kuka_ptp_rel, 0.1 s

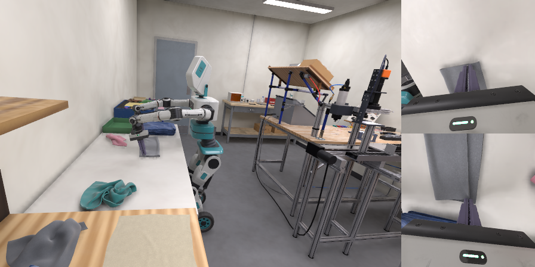R joints 88 7 -102 40 -73 93 -54, 554 -116 849, -26 0 -97, 96 -7 -26, 2. L joints 96 37 -114 64 110 -88 -71, 515 309 850, -26 -1 -97, 96 -7 -26, 4. Torso joints 334. Base. Camera 397 1733 1455, -19 -94 -29, -98 17 9

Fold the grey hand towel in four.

R: PTP_REL {A1 -0.04, A2 -0.16, A3 0.00, A4 -0.36, A5 -0.01, A6 0.05, A7 -0.19}
R: GRIP(0.0)
L: PTP_REL {A1 -0.05, A2 -0.13, A3 0.04, A4 -0.29, A5 0.01, A6 -0.07, A7 -0.14}
L: GRIP(0.0)
